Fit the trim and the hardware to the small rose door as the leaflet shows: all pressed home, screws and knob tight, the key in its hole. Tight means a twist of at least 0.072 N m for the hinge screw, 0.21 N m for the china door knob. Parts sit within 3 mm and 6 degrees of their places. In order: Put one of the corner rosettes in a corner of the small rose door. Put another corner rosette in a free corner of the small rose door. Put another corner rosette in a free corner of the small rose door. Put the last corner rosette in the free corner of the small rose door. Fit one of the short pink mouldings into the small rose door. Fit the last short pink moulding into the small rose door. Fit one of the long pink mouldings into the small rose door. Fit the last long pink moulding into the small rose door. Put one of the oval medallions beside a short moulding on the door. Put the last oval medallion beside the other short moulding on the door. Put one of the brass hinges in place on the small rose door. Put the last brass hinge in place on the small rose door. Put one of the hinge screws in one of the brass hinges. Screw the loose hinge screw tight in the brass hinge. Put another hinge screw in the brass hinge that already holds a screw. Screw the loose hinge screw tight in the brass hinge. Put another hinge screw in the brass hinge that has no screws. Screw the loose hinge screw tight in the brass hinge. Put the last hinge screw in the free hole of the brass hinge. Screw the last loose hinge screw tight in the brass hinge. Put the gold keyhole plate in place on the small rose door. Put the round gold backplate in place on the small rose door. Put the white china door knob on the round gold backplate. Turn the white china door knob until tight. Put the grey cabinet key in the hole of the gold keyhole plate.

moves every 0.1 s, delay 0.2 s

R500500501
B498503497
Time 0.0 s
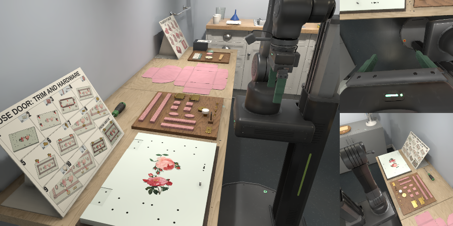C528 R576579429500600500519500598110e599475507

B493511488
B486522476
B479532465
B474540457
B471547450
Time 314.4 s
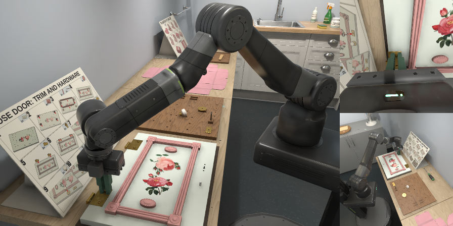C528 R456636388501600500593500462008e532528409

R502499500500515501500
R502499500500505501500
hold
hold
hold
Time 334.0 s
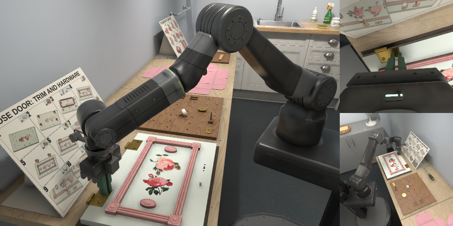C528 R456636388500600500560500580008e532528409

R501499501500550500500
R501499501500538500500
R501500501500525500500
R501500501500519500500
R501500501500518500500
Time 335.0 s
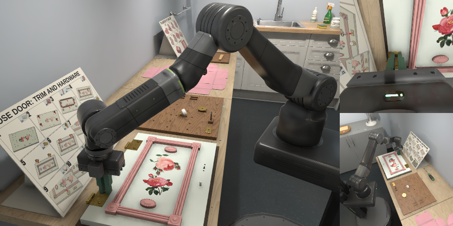C528 R456636388500600500597500475008e532527409

R501500501500518500500
R501500501500518500500
R501500501500518500500
R501499501500518500500
R501499500500517500514
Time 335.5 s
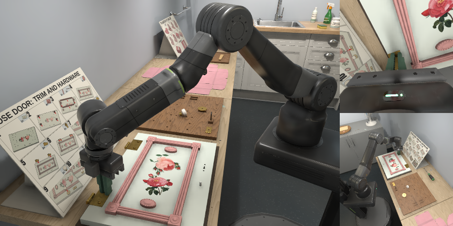C528 R456636388500600500583500444008e532527409

R501498500500513500506
R501498500500509500500
hold
hold
hold
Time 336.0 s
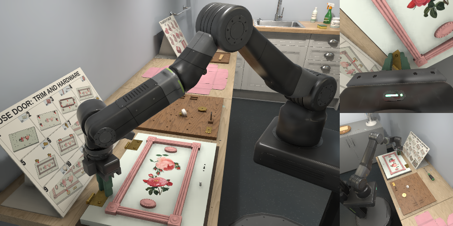C528 R456636388501600499567499426022e532527409

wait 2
R501493501500498500500
R502487502500495500500
R508482507500491500500
R515481514500486500539
R521486521500483500500
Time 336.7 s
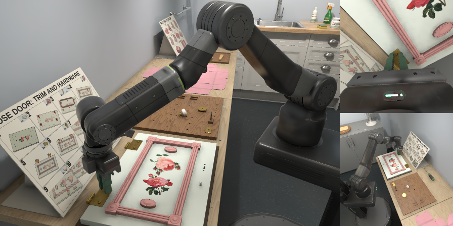C528 R457632389501600500571499429014e534524411

R526493526500482500500
R528497527500482500500
R528498527500482500500
R527498528501482500500
R527499528501482500500
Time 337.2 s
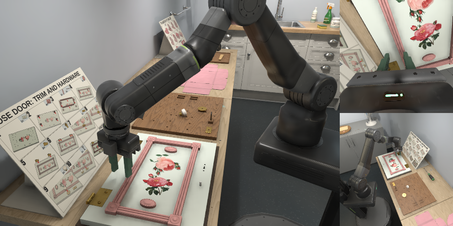C528 R469627402500600500590499456053e542511418

R528499527500482500500
R528499527500482500500
R528499528500482500500
R528499528500482499500
R527499528500482499500
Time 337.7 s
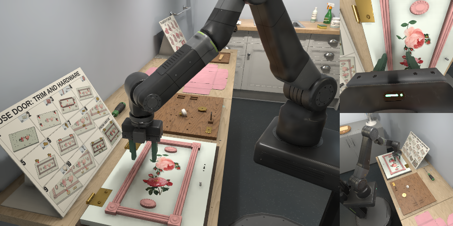C528 R484627417500600500600500490053e549501426

R527499527500482500500
R528499527500482500500
R528499527501482500500
R527500528501482500500
R527500528500482500500
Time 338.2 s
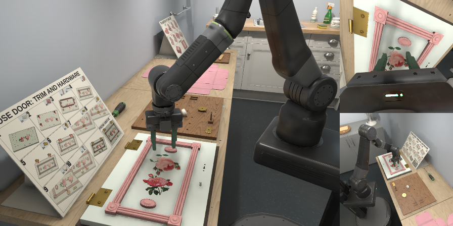C528 R499627432500600500597500525053e556494434

R528499528500482500500
R528499527500482500500
R527500527500482500500
R527499528501482500500
R528499528501482499500
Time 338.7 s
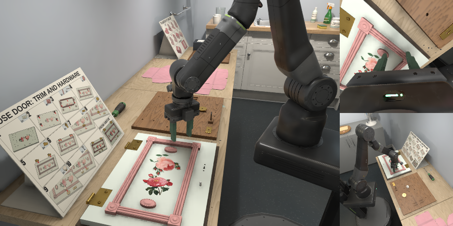C528 R513627448500600500582501557053e562489442

R528500527500481499500
R527501527500481500500
R527501528500482500500
R527503527501482500500
R525506526501482500500
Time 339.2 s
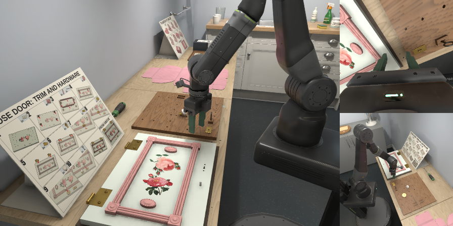C528 R528627463500600500556500583053e568486450

R521509521500483500500
R515511515500484500500
R509510508501489500500
R503506503501494500500
hold
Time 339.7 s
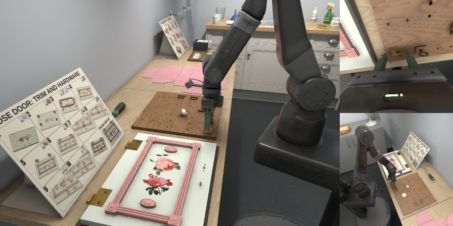C528 R539632474500600500527500596053e565487456

R501500500
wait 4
R500500500
hold
hold
hold
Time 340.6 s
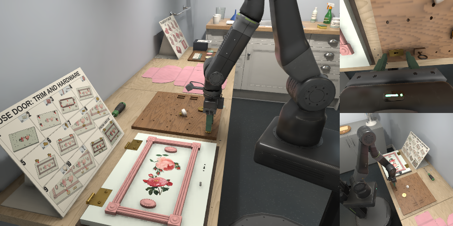C528 R539633475500600501524500597053e564487456

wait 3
R501505500
R501509500
R500509500
R500507500
hold
hold
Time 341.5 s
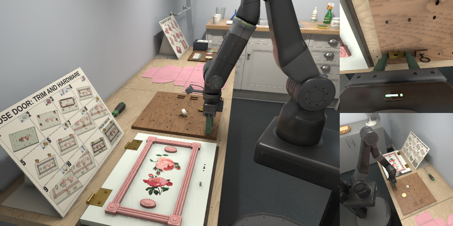C528 R539637475500600501524500597053e560490456

R501500500499500500460
R501500500499500500460
R501499500500500500460
R501499500
R501500500500500500460
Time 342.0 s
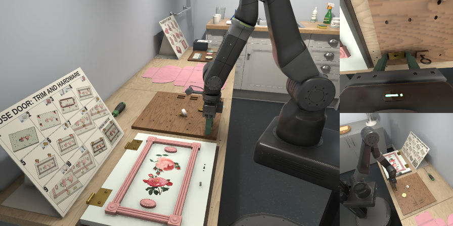C528 R539637475500600500524500597049e560490456

R501500500500500500490
R501500500500500500490
R501500500500500500490
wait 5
R501496500
R501492500
R501487500
R500481498
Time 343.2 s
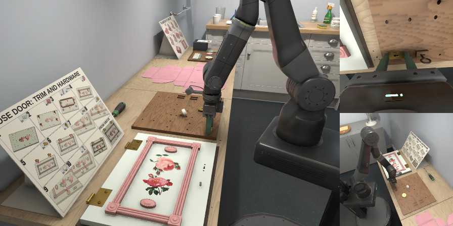C528 R539636475500600500524500597043e561489456

R499472490
R497467478
R494475464
R491488453
R489496448
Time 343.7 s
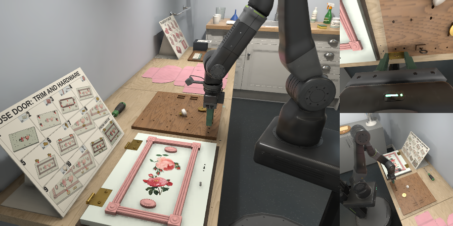C528 R538623468500600500524500597043e578482450

R489499447
R490500447
R490500447
R490502447499499500500
R490505449
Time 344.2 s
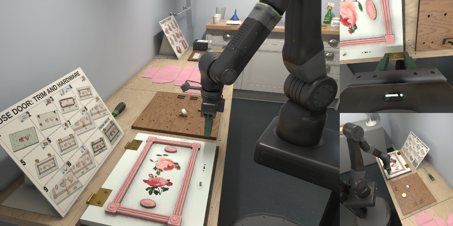C528 R532621439500600501524499597043e578482437

R492510458
R494513469
R497512483
R499508494
hold
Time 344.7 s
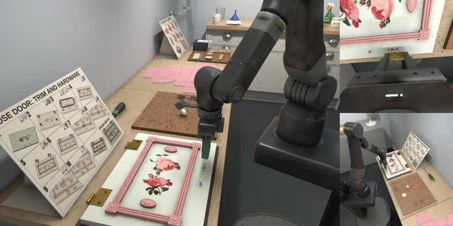C528 R528625416500600501523499597043e573487425

hold
R501500501
hold
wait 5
R500507501
R500514501
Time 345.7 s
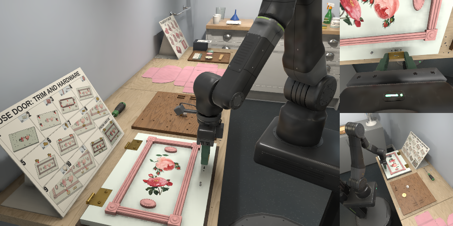C528 R528627415500600500523500597043e572488424

R500514501
R500510501
R501507501
R501506501
R500507501
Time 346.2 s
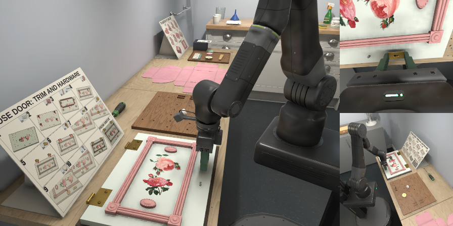C528 R528634415500600500523500597043e567491421

R500507501
R501504500
hold
hold
R501501500500500500514
R501500500500500500508
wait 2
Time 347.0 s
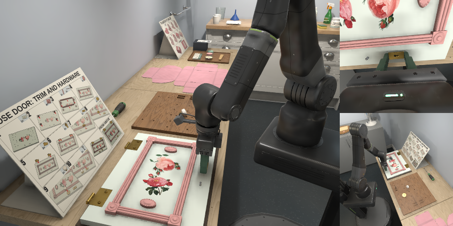C528 R528636415500600500523500597043e565492420

hold
hold
hold
R500498501
R500491501500501500500
R501482502500503500500
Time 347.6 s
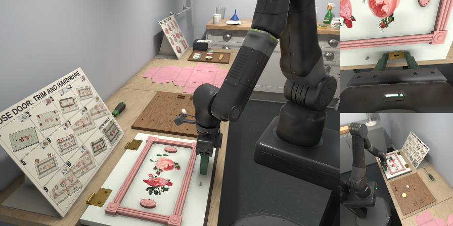C528 R528636415500600500523500597051e565492420

R502470509500506500500
R502463518500508500503
R504472533500510500500
R505485547500511500500
R505494553500511500495
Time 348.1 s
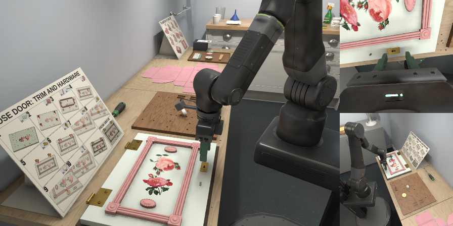C528 R528622421500600500533500594053e577484431

R505498554500511500500
R506500555501511500500
R506500555501511500505
R506500555501511500500
R506500555501511500500
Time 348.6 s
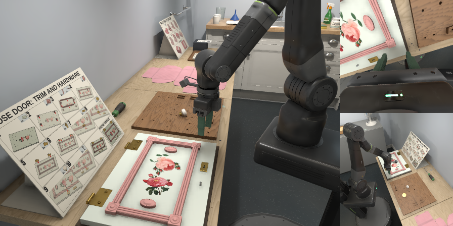C528 R531619450500600499553501585049e578481445

R506501555501511500500
R506501555501511500500
R506501555501511500500
R506500555501511500500
R506501554501511500500
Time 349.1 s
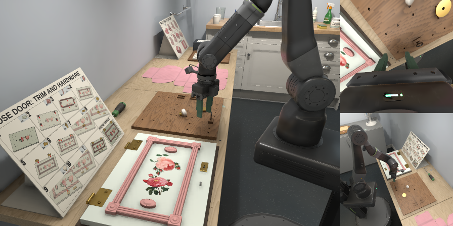C528 R533619480500600499570501572049e577482459

R506503554501511500500
R505509553501511499500
R505515549501511499500
R504522536501510500500
R503526523501509500500
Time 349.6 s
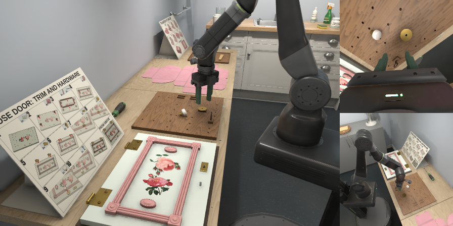C528 R536622509500600499583500555049e571487475

R501520511501507500500
R501510503501504500500
R501504499
R501501499
hold
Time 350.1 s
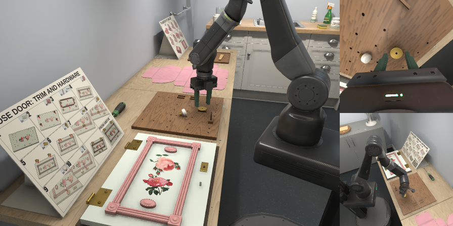C528 R537631518500600500590500544049e565492482

hold
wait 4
R501504499
R501509499500501500500
R500509499
R500506499
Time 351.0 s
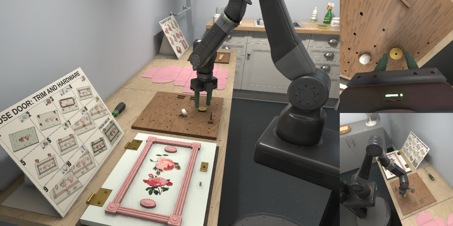C528 R537633518500600500590500544049e563493483

R501503499
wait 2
R501499500500500500460
R501499500500500500460
R500499499500500500460
hold
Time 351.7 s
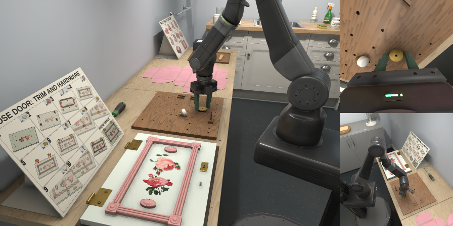C528 R537635518500600500590500543049e562494484

hold
R501499500500500501490
R501499500500500501490
R501500500500500500490
R501500499
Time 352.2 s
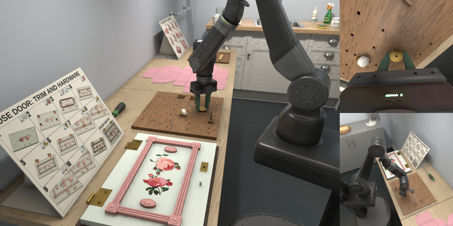C528 R537635518500600500590500543037e562494484

hold
hold
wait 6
R501491499500498500500
R501481498500495500500
R500470492500491500500
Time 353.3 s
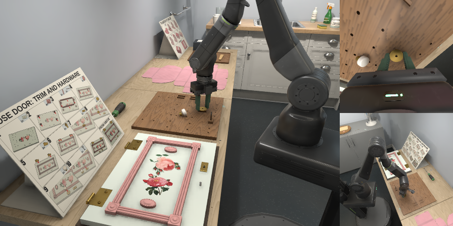C528 R537634518500600500590500545037e563494483

R499464484500488500500
R497471468500485500500
R495484454500484500500
R494494448500484500500
R494498448500484500500
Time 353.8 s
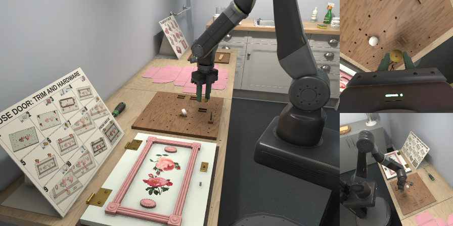C528 R535620504500600500576500565037e574484469

R494499448499483500500
R494500447499483500500
R494500447499484500500
R494500447499484500500
R494500448499483500500
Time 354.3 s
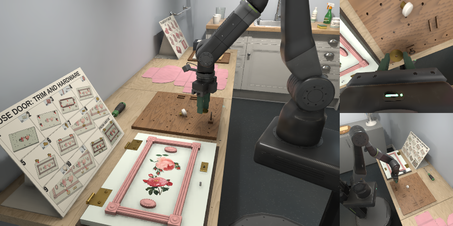C528 R532619475500600501552499585037e577482455

R494500448499483500500
R494500447499484501500
R494500447499484501500
R494500448499484500500
R493500448499483500500
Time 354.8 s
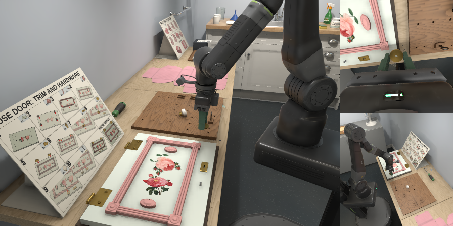C528 R529619446500600501523499597037e578482442

R493500447499483500500
R494500447499484500500
R494501448499484500500
R494503448499483500500
R494509450499483500500
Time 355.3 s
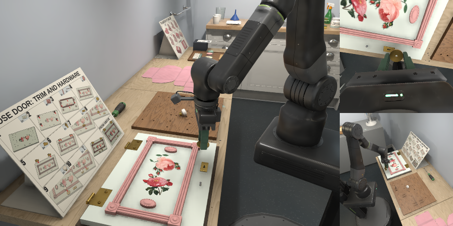C528 R525619417500600501491499600037e577484429

R494515454499484500500
R495521465499485500500
R497525479500486500500
R499519491500490500500
R500510498499494500500
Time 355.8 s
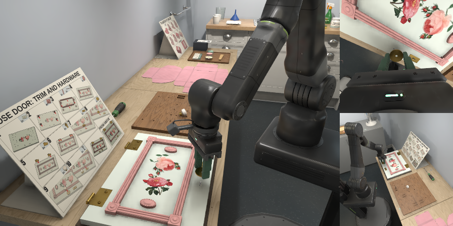C528 R523628395500600501462499592037e570492414

hold
R500501501
hold
hold
hold
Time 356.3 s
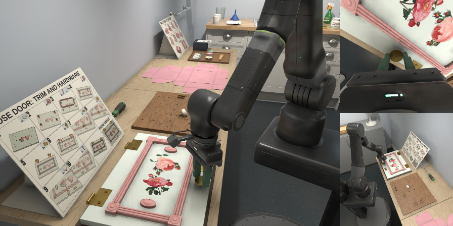C528 R523631394500600500457500590037e568494412

hold
R501499502
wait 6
R499501501
R498503501
R499503501
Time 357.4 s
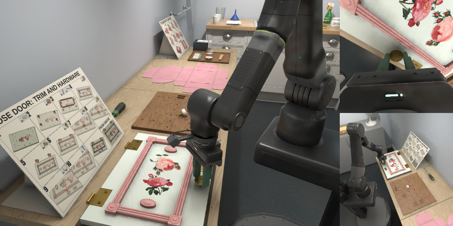C528 R523631395500600500457500590037e568494412

R500503501
R501504501
R501506500
R501506500
R500505501
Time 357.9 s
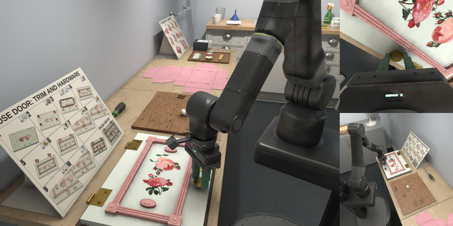C528 R522634395500600500457500590037e566495411

R500503501
hold
hold
R501500501500500500514
R500499501500500500509
hold
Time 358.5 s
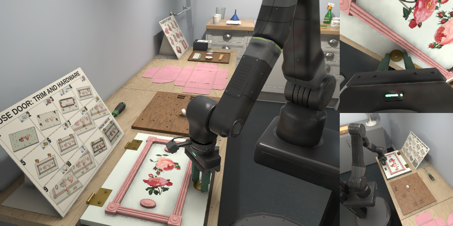C528 R522636395500600500457500590037e565496410

hold
hold
R501498501
R501492501
R500483502500501501500
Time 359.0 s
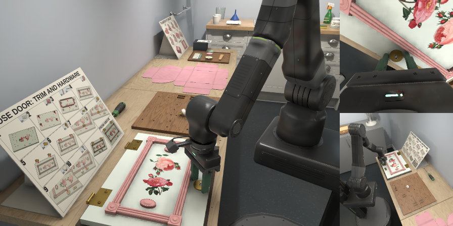C528 R522635395500600500457500590046e565496410

R500471507500503502500
R500464516500503503493
R499471531499503503500
R499484545499504503500
R498494551500505503500
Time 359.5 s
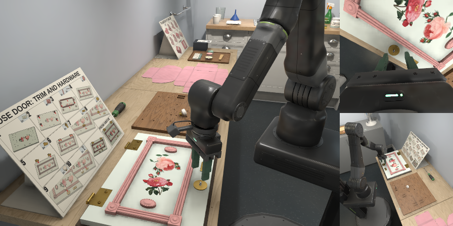C528 R522622400496600500460499592046e575487421

R498498552500504503500
R498499552500504503500
R499499553500504504500
R499500553500504504500
R499500552500504503500
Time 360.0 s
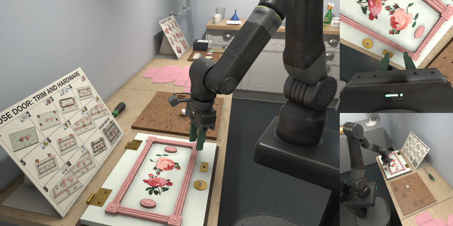C528 R520619428491600498468499595039e576483436

R499500552500504503500
R499500552500504504500
R499500553500504504500
R498499553500504503500
R498500553500504503500
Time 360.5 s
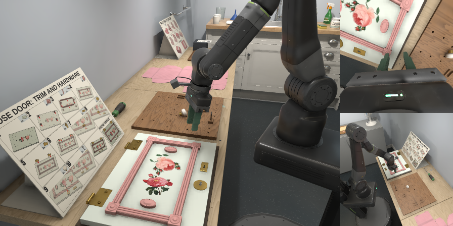C528 R519619457484599498475498597039e576482448

R499500552500504503500
R498500552500504503500
R498502552500504503500
R498506551499504503500
R499511548499504503500
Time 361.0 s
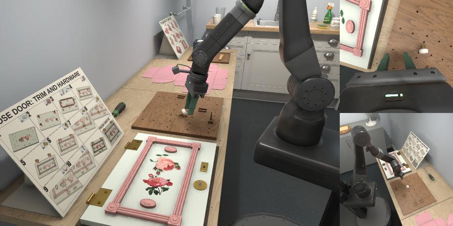C528 R518619486478598498483499599039e573484462

R499517537500504503500
R499520524500504503500
R500516512500503502500
R501509504
R501503500500500501500
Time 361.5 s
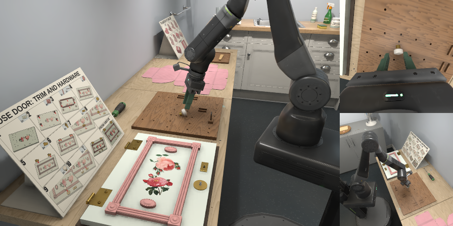C528 R517628506473596497490500600039e565490475

hold
hold
hold
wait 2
R501499498
hold
